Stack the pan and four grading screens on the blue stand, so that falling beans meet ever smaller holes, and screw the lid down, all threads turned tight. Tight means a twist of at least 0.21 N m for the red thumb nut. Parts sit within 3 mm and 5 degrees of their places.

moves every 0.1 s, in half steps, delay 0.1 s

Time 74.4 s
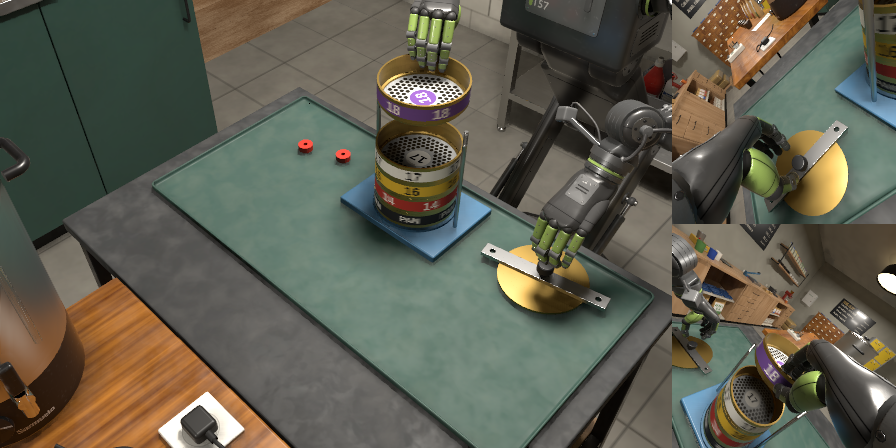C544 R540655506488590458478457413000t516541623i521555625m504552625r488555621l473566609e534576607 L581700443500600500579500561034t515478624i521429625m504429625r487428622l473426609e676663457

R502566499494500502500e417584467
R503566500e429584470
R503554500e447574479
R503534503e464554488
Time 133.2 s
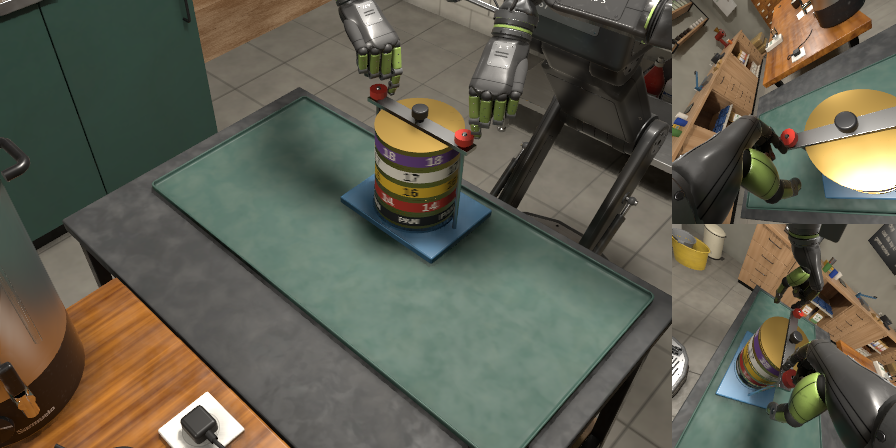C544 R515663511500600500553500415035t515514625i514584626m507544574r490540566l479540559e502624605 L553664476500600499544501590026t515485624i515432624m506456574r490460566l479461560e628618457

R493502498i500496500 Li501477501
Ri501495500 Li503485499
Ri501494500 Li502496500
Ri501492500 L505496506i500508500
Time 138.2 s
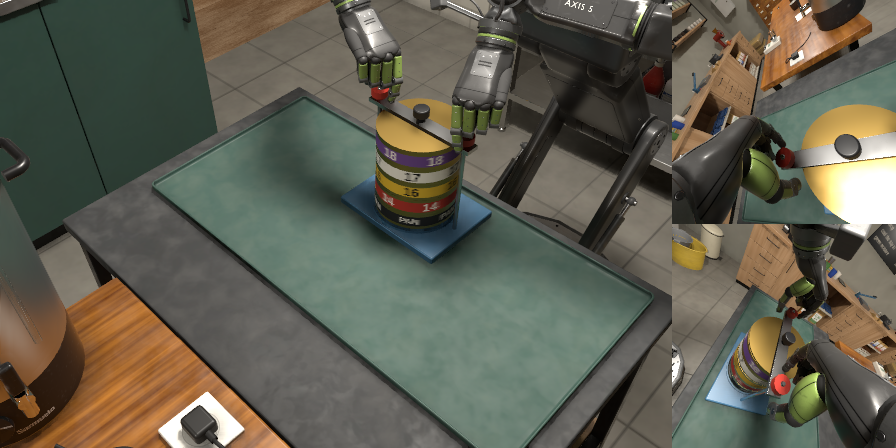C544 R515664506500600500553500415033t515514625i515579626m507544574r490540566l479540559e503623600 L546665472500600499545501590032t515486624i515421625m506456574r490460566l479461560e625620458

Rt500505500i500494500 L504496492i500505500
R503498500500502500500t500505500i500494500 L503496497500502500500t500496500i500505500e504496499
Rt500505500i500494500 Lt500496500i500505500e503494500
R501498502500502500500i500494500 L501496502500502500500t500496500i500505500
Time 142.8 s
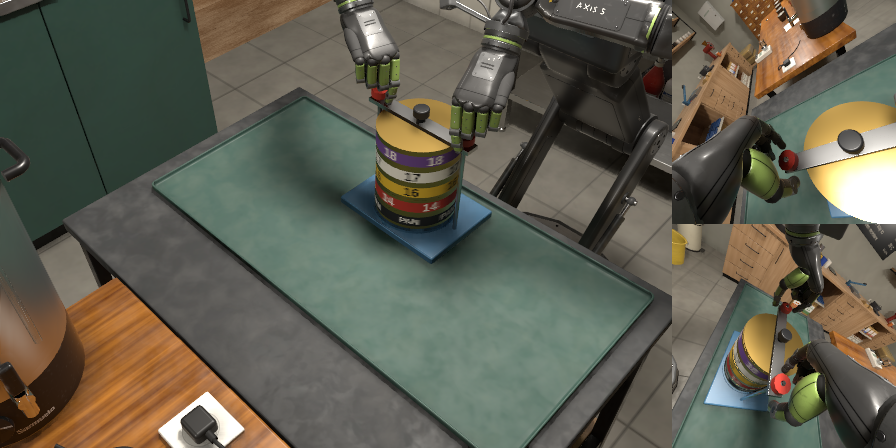C544 R514665506500600500547500412029t515516625i515577626m507544574r490540566l479539559e502625600 L547664471499600499550501587028t515483624i515423625m506456574r490460565l478460558e628619457

R505498503 L505498503502500499500l501501501
R504498502
hold
hold
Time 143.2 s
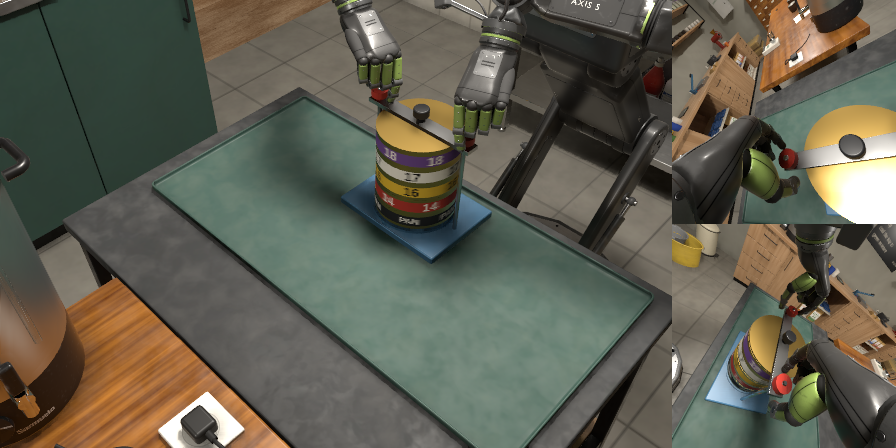C544 R515665506499600499551500414029t515516625i515577626m507544574r490540566l479539560e502625600 L547664471499600500546500589028t515483624i515423625m506456574r490460566l479461559e627618458

hold
R503498500t500505500i500494500 L501498502t500496500i500504500
R504496499 L498500501
R503496497t500505500i500493500 Lt500496500i500504500
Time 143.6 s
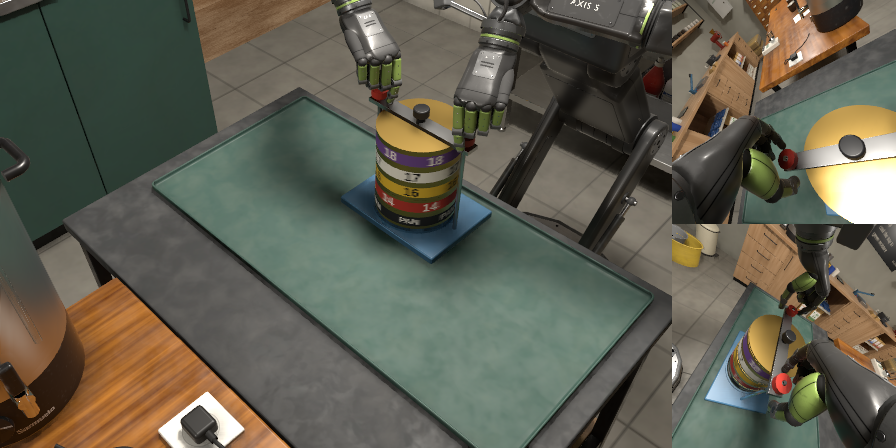C544 R515665506499600500551500414028t515517625i515576626m507544574r490540566l479539560e502625600 L547664471500600500546500589027t515482624i515424625m506456574r490460566l479461559e627618458

R502496499500502500500t500504500i500493500 L500498500500502500500t500496500i500504500
Rt500504500i500493500 Li500504500
R503498503501502502500t500504500i500493500 L503498500500502500500t500497500i500504500
R503498503501504502500t500505500i500498499 L503498500500504500500t500497500i500504500
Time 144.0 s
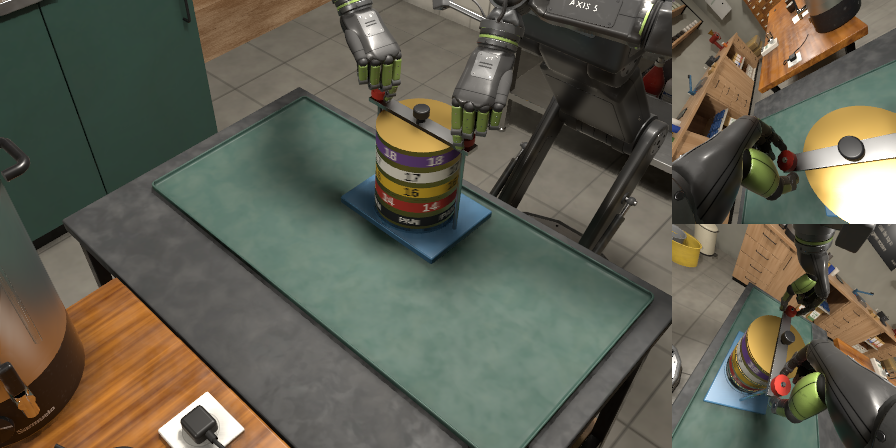C544 R515665505499600500550500413018t515523625i515568626m507544574r490540566l479539560e502625600 L546664471500600500547500588020t515477624i515429625m506456574r490460566l479461559e627618458

R501498502500512500500t500505500 L501498502500512500500t500497500i500504500
R500498503500532500500t500505499i501490498 L501498502500532500500t500496500i500504500
R501498502500556500500t502517495i503477493m500500498r500500498l500500498 L503498503500556500500i500499500
R501498502500570500500t503528489i506465486m500500497r500500497 L503496503500570500500t500496500
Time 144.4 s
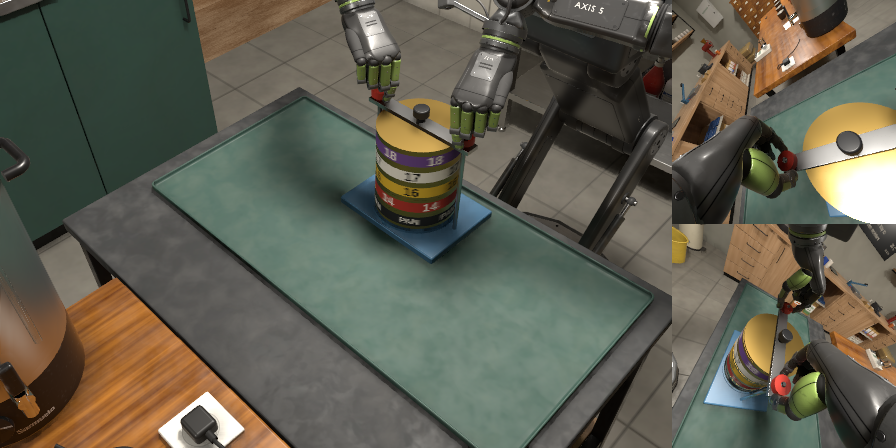C544 R515665506499600500539501408015t515526625i515568626m507544574r490540566l479539560e502624601 L546664471500600501557500582015t515474624i515432625m507456574r490460566l479461559e630620456

R501498502500578500500t504533487i507463483m500500497l501500497 L501496502500578500500t501490498i502513497m500500499r500500499
R501496504498580501500m500500497r500500497 L501498502500580500500t501479493i504527491m500500497r500500497l500500498e547524485
R501496504498580501500m500500497r500500497l501500497 L503498500501578502500t502469487i506535485
R500498503500580500500m500500497 L503498500501578502500i506532486m500500497r500500497l501500497
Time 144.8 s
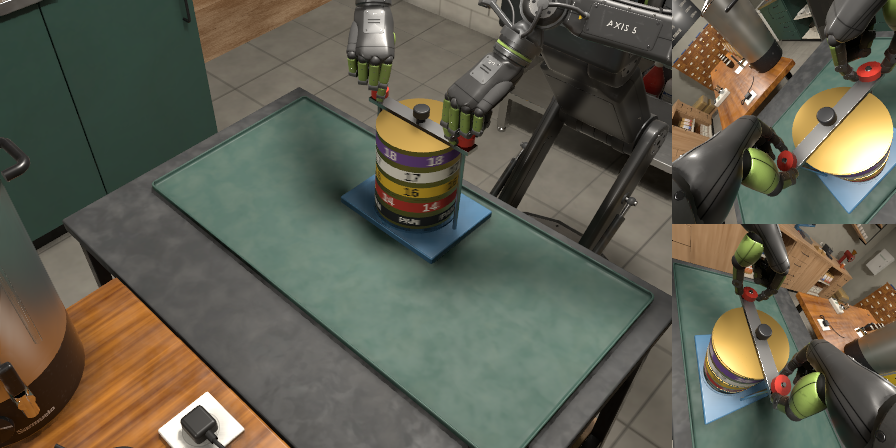C544 R515665505499600501493501400012t515528624i515565626m507544571r490540563l479539557e504615605 L546664471501600500589499546013t517472624i515432625m507456573r490460566l479461559e640625453

R500498503500580500500t503531487m500500497r500500497l500500498e524456460 L503496500500580500500t501469487i506532486m500500497r500500497
R501498504500580500500m500500497l500500498 L502496499500580500500m500500497r500500497l501499498
R503498503501580502500 L500498500500580500500m500500497r500500497l500500498
R503498503501582502500m500500497r500501498l500501498 L500498500500580500500
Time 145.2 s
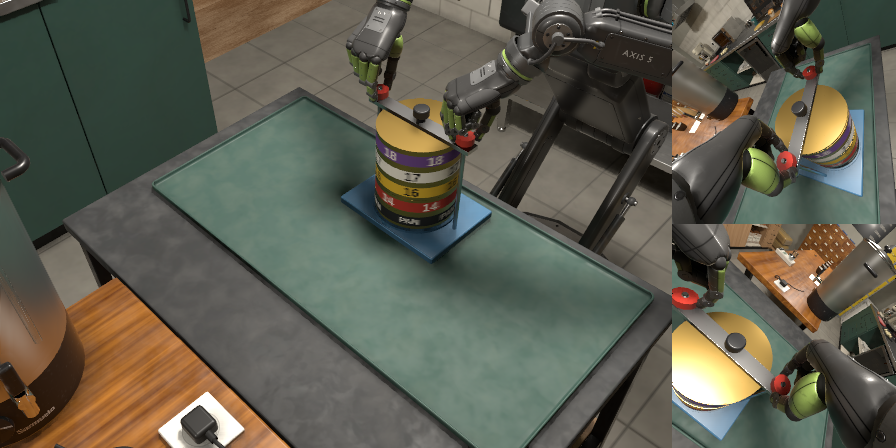C544 R515665505500600500433500426012t516528624i515565626m507544567r490540560l479539554e509606598 L547664471501600500598499482011t517471624i515434625m507456569r490460561l479461556e642631451

R501498504500576500500e534476434 L498496501501576502500t500469487m500500497r500500497l500500498
R503498503500548500500 L498496501501548502500
Rt502531487m500501498r500501498l500501499 L498496501500518500500t499469487m500500497r500499498l500499498
hold
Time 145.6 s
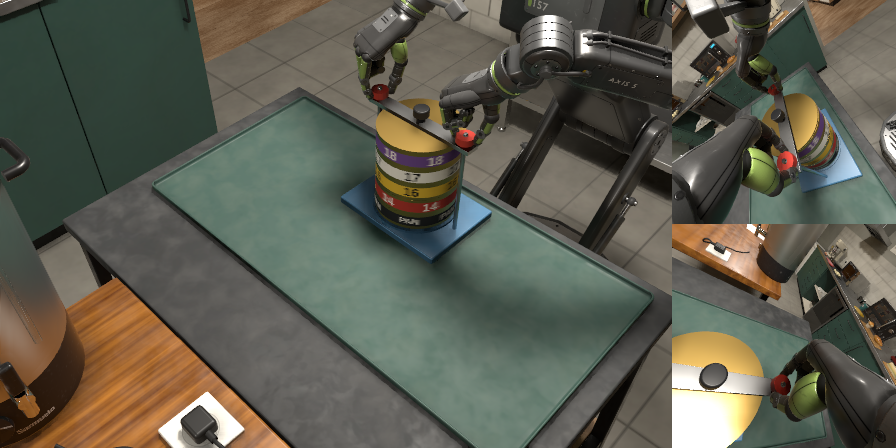C544 R515665505500600500406500467012t516528624i515565626m507544564r490541558l479540552e515602586 L547664471500600500578500437011t518471624i515434625m507456565r491460559l479460553e635635452

R501496504502500499500
Rr499502499l500501499 Lm500499499r499499499l500499499
hold
L500498503500500500500
